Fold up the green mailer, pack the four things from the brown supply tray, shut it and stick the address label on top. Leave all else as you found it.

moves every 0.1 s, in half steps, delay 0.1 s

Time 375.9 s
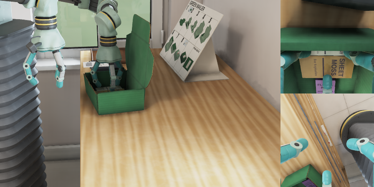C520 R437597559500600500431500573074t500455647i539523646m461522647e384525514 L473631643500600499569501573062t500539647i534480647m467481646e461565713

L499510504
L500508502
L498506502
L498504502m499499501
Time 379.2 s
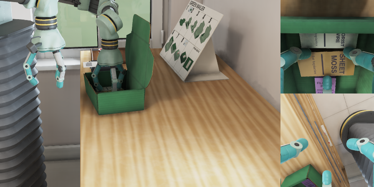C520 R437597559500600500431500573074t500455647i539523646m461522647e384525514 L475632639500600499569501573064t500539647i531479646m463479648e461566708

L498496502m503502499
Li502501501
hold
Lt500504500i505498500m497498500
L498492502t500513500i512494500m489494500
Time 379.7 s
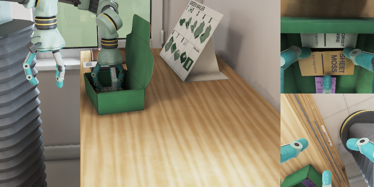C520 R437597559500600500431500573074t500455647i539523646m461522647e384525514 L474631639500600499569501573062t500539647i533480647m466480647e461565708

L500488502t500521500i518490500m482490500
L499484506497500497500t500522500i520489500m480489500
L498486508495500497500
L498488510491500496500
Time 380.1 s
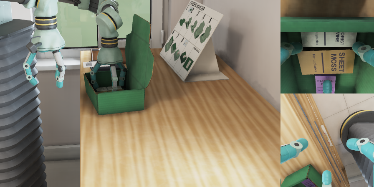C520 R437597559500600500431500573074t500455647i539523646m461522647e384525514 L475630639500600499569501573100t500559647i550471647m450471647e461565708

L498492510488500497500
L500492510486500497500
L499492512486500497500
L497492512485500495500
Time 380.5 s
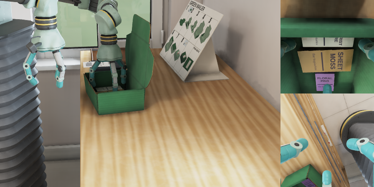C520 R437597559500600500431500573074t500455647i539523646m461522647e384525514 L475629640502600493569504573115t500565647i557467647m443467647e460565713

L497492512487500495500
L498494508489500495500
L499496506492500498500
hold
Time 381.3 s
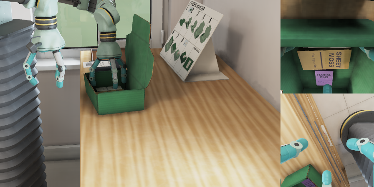C520 R437597559500600500431500573074t500455647i539523646m461522647e384525514 L475628641505598483569509572115t500566647i557467647m443467647e458568720

hold
L500502502
L500506502
L498510500
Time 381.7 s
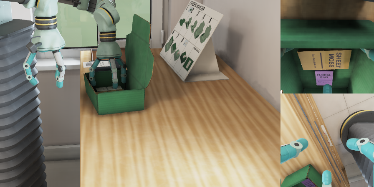C520 R437597559500600500431500573074t500455647i539523646m461522647e384525514 L475628642505598483569509572115t500566647i557467647m443467647e458568721

L498512500
L498514500
L498514502
L498514500
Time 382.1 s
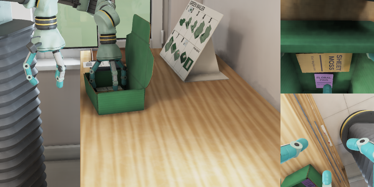C520 R437597559500600500431500573074t500455647i539523646m461522647e384525514 L475630642505598483569509572115t500566647i557467647m443467647e458569721

L498514500
L498514500
L498512502
L500506502t500501500
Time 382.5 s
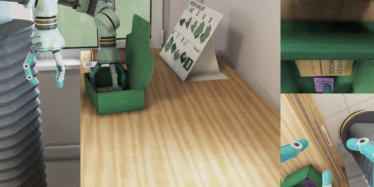C520 R437597559500600500431500573074t500455647i539523646m461522647e384525514 L475633641505598483569509572115t500566647i557467647m443467647e457571720

hold
hold
hold
L496498501t500495500i497502500m503501500
Lt500488500i490506500m510505500
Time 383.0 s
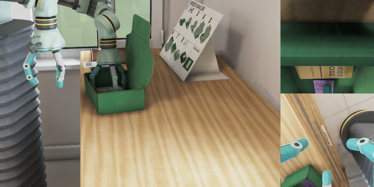C520 R437597559500600500431500573074t500455647i539523646m461522647e384525514 L475634641505598483569509572116t500566647i557467647m443467647e457572720

Lt500488500i490506500
L496498501t500502500i499500500m503502500
Lt500501500i496505500m500501500
Lt500496501i492508501m504503501
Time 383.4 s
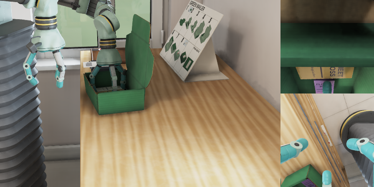C520 R437597559500600500431500573074t500455647i539523646m461522647e384525514 L474634641505598483569509572104t500561647i553467646m451472647e457572720

Lt500491501i489509501m508505501
Lm508504500
Lt500486500i488511500m509505499
Li489513500m507504499
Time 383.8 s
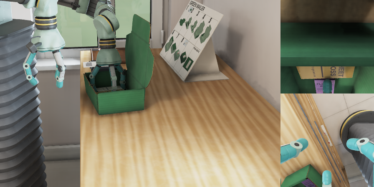C520 R437597559500600500431500573074t500455647i539523646m461522647e384525514 L474634641505598483569509572099t500562647i550468647m455475648e457572720

Lt500488499
Li490515500
hold
hold
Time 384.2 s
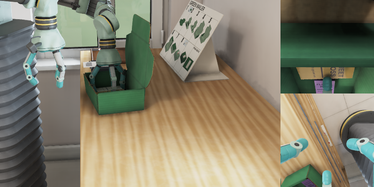C520 R437597559500600500431500573074t500455647i539523646m461522647e384525514 L474634641505598483569509572093t500560646i550468647m462478647e457572720

L500496500
L500496498i490516499
L501496496
L501498494
L502498492
L502498492
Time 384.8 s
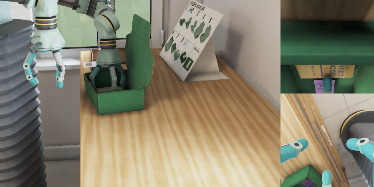C520 R437597559500600500431500573074t500455647i539523646m461522647e384525514 L475634641505598483569509572093t500561646i551468647m462478647e457572720

L500498492i491516500m500499500
L499498494
L499498496
L498498498
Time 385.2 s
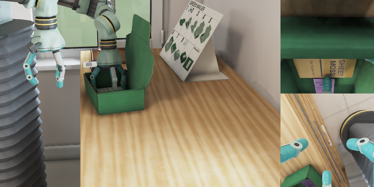C520 R437597559500600500431500573074t500455647i539523646m461522647e384525514 L475634639505598483569509572094t500561646i552469647m462478647e458572718

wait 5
L498500500
hold
hold
Lt500494500i494507500
Lt500499500i499500500
Lt500501500i501499500m498499500
Lt500503500i502499500m497498500
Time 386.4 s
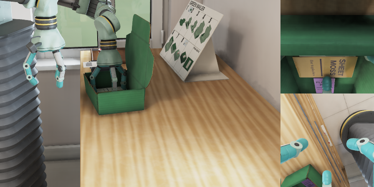C520 R437597559500600500431500573074t500455647i539523646m461522647e384525514 L475634639505598483569509572096t500563646i554469646m463478646e458572718

Lt500504500i503499500m495497500
Lt500506500i507496500m488493500
Lt500504500i510495500m481490500
Lt500500501i510495500m484491500
Lt500497500i509496499m491495499
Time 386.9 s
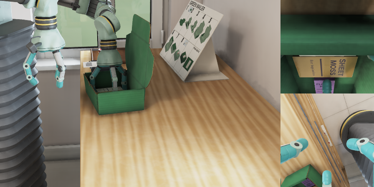C520 R437597559500600500431500573074t500455647i539523646m461522647e384525514 L475634638505598483569509572112t500568646i558466647m452472647e458572717

Li506497499m498499500
Lt500498500
hold
Li494504500
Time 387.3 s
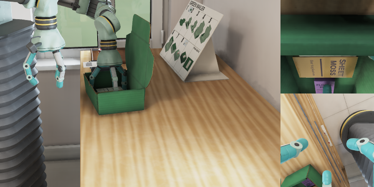C520 R437597559500600500431500573074t500455647i539523646m461522647e384525514 L475634639505598483569509572122t500566646i566462646m443467647e458572717

Li496502501m503502500
Lt500495501i492505503m508504501
Lt500491501i489507503m512507501
Lt500491501i487507503m511507501
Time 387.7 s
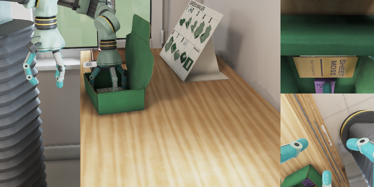C520 R437597559500600500431500573074t500455647i539523646m461522647e384525514 L475634639505598483569509572115t500564647i563464647m448470647e458572717

Lt500493500i488507502
Lt500494500i490506501m507504500
Lt500500499i499502499m498499499
L500500500t500502499i500501499m495497499
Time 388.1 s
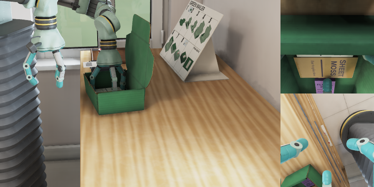C520 R437597559500600500431500573074t500455647i539523646m461522647e384525514 L475634639504598483569510572099t500557647i557466648m457476648e458572717

L500496500t500502500i501501500m493496500
L498492500t500498500i498503500m499499500
L498488502i498502500
L496482501m500500499
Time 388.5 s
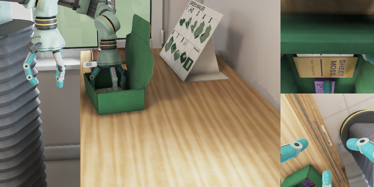C520 R437597559500600500431500573074t500455647i539523646m461522647e384525514 L475634638505598483569509572104t500559647i558467647m452473647e458572717

L498480502504500501500
L498478500508500502500t500499500
L498476500512500503500
L498474500516500503500
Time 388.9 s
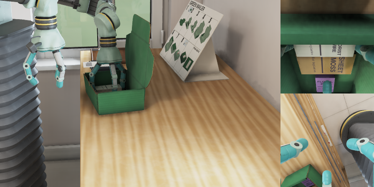C520 R437597559500600500431500573074t500455647i539523646m461522647e384525514 L475631639504599485569508572104t500558646i558466647m452472646e459570717

L498474502519500506500i499501500
L498474502519500506500
L498478502517500506500
L496484501
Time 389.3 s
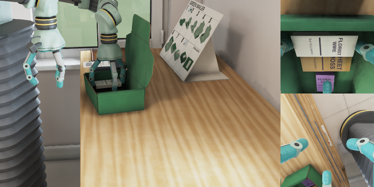C520 R437597559500600500431500573074t500455647i539523646m461522647e384525514 L475627639501600495568503573104t500558646i558466647m452472646e461565711

L498488502508500502500
L498494502
hold
hold
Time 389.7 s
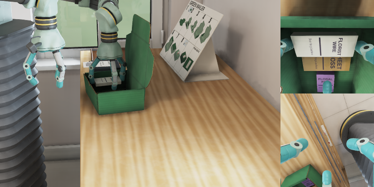C520 R437597559500600500431500573074t500455647i539523646m461522647e384525514 L475626639500600500568500573104t500558646i558466647m452472646e462562708

L500498502498500500500
L500502502494500499500
L500506502490500498500
L497508503487500495500
L497510503485500495500
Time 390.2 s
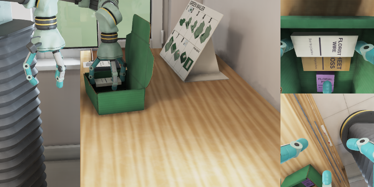C520 R437597559500600500431500573074t500455647i539523646m461522647e384525514 L475626639500600498569501573104t500558646i558466647m452472646e462563709

L497510503485500495500
L499514504484500497500
L500514502484500497500
L500514502486500497500
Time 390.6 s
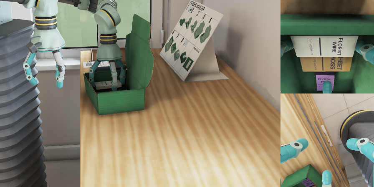C520 R437597559500600500431500573074t500455647i539523646m461522647e384525514 L475629639503599489569506572104t500558646i558466647m452472646e460567714

L500512502
L500510502
L500510502
L500508502
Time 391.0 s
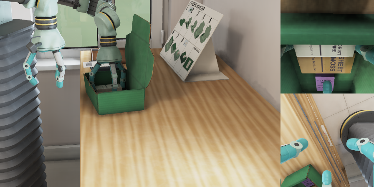C520 R437597559500600500431500573074t500455647i539523646m461522647e384525514 L475631639504598483569509572104t500558646i558466647m452472646e458570717

L498508502
L498508502
L497508503
L498508502
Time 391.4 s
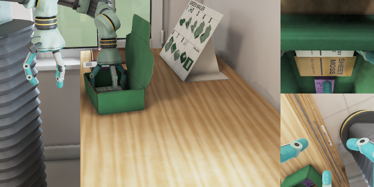C520 R437597559500600500431500573074t500455647i539523646m461522647e384525514 L475633639504598483569509572104t500558646i558466647m452472646e458571718

hold
L500502502
hold
hold
Lt500505500i502499500m496498500
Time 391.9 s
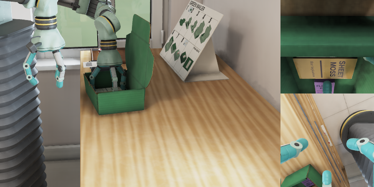C520 R437597559500600500431500573074t500455647i539523646m461522647e384525514 L475634639504599483569509572104t500558646i558466646m452472646e458572717

L498500502498500498500t500507499
Lt500509499
Li502500500
Lt500502500
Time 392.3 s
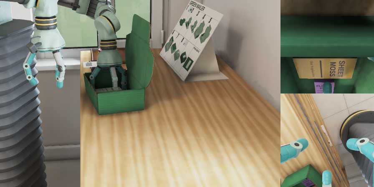C520 R437597559500600500431500573074t500455647i539523646m461522647e384525514 L475634639505598483569509572113t500566646i559465646m449471646e458572718

Lt500500501
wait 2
Lt500501500
hold
Lt500500501
Lt500501500
hold
Lt500502500
hold
Li502499500
Lt500502500
hold
Lt500502500
L498500502
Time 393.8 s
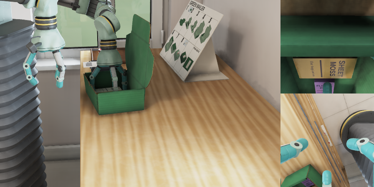C520 R437597559500600500431500573074t500455647i539523646m461522647e384525514 L475634639505598483569509572116t500571647i559465647m448471646e458572718

L496498501i503498500
L496496501
L494494501t500497500i502499500
L494490501i502499500
L496486501i501500500
L498482502500500500500
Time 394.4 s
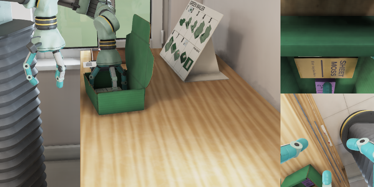C520 R437597559500600500431500573074t500455647i539523646m461522647e384525514 L474634639505598483569509572117t500569647i562464647m448471646e458572718

L498480502
L498480500504500501500t500501500
L498480500506500501500
L498480500512500503500
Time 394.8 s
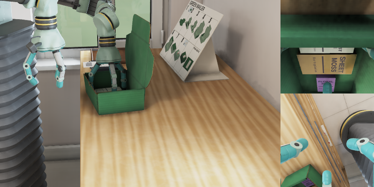C520 R437597559500600500431500573074t500455647i539523646m461522647e384525514 L474631639505598483569509572117t500568647i562464647m448471646e458570718

L498480500513500505500
L498480500517500506500i501500500
L498478498517500506500
L498480500518500504500
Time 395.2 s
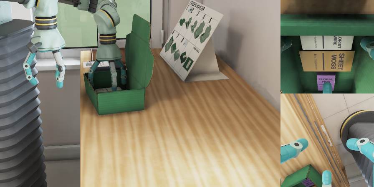C520 R437597559500600500431500573074t500455647i539523646m461522647e384525514 L474628639503599490569505572118t500569647i563464647m448471646e460566714

L498482500514500503500
L498486502510500502500
hold
hold
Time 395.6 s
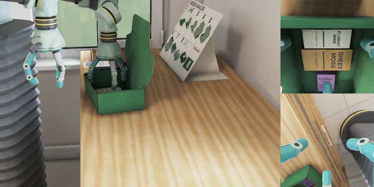C520 R437597559500600500431500573074t500455647i539523646m461522647e384525514 L474625639500600499569501573118t500569647i563464647m448470646e462562709

hold
L498490502
L498478502
L498462502
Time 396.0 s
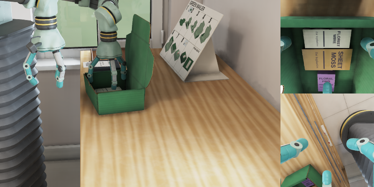C520 R437597559500600500431500573074t500455647i539523646m461522647e384525514 L474625639500600500569500573118t500569647i563464647m448471646e462562708

L497448505
L490442516
L483440531
L471450557
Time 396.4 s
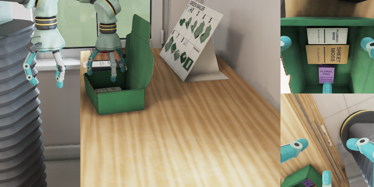C520 R437597559500600500431500573074t500455647i539523646m461522647e384525514 L473617640500600500569500573118t500569647i563464647m448471646e463557709

L464460580
L455474601500502500500
L454484609500504502500
L455492613500506502500
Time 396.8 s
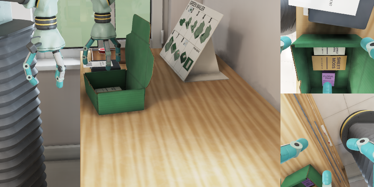C520 R437597559500600500431500573074t500455647i539523646m461522647e384525514 L468611653501600499569500572118t500569647i563464647m448471646e461553721

L459496612500506502500
L463498613502506500500
L467498614502506500500
L473500615
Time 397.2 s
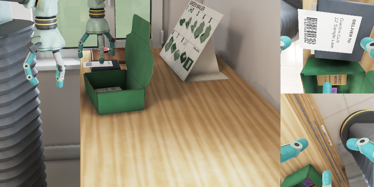C520 R437597559500600500431500573074t500455647i539523646m461522647e384525514 L461610671500600499571500570118t500569647i563464647m448471646e454552739

L480502610500504500500
L487502579
hold
hold
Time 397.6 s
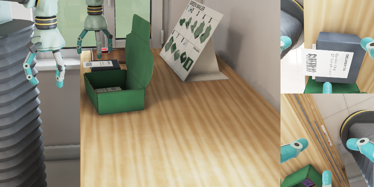C520 R437597559500600500431500573074t500455647i539523646m461522647e384525514 L458611688500600499573500569118t500569647i563464647m448471646e442551756

hold
L498498500
hold
L497496522500502500500t500490500i493504500m508504500
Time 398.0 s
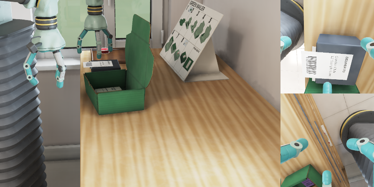C520 R437597559500600500431500573074t500455647i539523646m461522647e384526514 L458611688500600499573500568118t500569647i563464647m448471646e441551757

L496494556t500486500i490506500m511506500
L494494591500504500500i490506500m511506500
L492498613500504500500t500493500i490506500m505503500
L492500619500504500500i490506500m503502500
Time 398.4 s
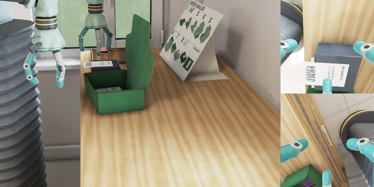C520 R437597559500600500431500573074t500455647i539523646m461522647e384525514 L458610698500600499574500567094t500556647i553469647m459476646e436550763

L495502618500504500500t500496500i490506500
L497502616500504500500t500494500i491505500
L495502616502506500500t500492500i496502500
L495502618t500496500i497502500
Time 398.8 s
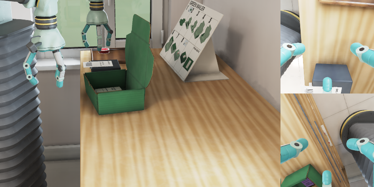C520 R437597559500600500431500573074t500455647i539523646m461522647e384526514 L457611718500600499576501565080t500550647i542476647m460477646e420548775

L494504620502504500500i497501500m502501500
L494504620500504500500t500496499i492505499m507504499e419496533
L494502620500504498500t500499500i499500500m499500500e422498528
L492500619500504498500m498499500e429498523
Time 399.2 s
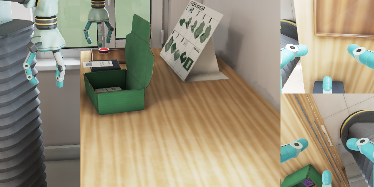C520 R437597559500600500431500573074t500455647i539523646m461522647e384526514 L457612738499600499577501563071t500545647i537479646m464479646e405546783

L493500617500504498500t500501500e436496519
L492502611502504500500
L492508601502504500500
L495512589
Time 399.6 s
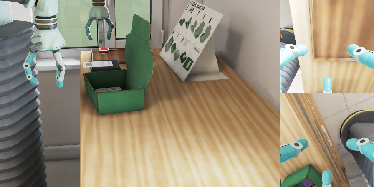C520 R437597559500600500431500573074t500455647i539523646m461522647e384526515 L456613757500600499579501562075t500546647i539477647m461478646e393546786

L499518580
L503520572
L505522569
L506522567
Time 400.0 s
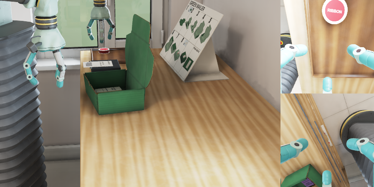C520 R437597559500600500431500573074t500455647i539523646m461522647e384526515 L456616771499600499579501561075t500546647i539477647m461478646e389545787

L504520564
L503520562
L500524555
L498528547
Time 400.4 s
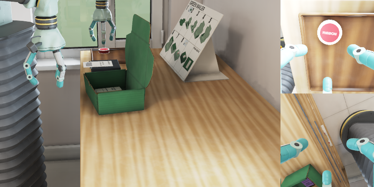C520 R437597559500600500431500573074t500455647i539523646m461522647e384526515 L457620782499600499579501561075t500546647i539477647m461478646e389545787

L499532534
L497530524
L497522516
L496514509
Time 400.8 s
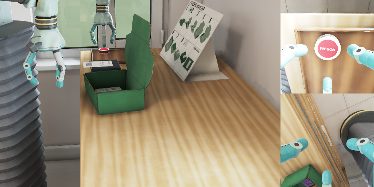C520 R437597559500600500431500573074t500455647i539523646m461522647e384526515 L457626788500600499579501561075t500546647i539477647m461478646e390545787

hold
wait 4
L498496498
hold
L497494495
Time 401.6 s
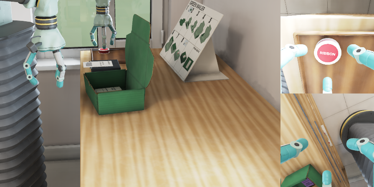C520 R437597559500600500431500573074t500455647i539523646m461522647e384526515 L457628789500600500579500561075t500546647i539477647m461478646e390545787

hold
hold
L498496500
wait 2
L498500498
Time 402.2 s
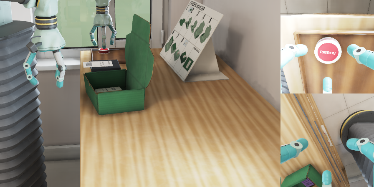C520 R437597559500600500431500573074t500455647i539523646m461522647e384526515 L457627789500600500579500561075t500546647i539477647m461478646e390545787

L498504498
L500512500
L502516500
L502516500
